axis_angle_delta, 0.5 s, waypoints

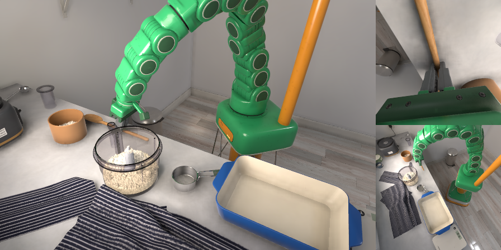R 639 113 17, 22 -22 -95, 70 71 0, 10. Camera 657 900 555, -27 -78 -56, -95 30 5

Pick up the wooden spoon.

position: 2.0 2.1 9.2; rotation: 0.40 0.30 -0.87 13.8; gripper: 0.0
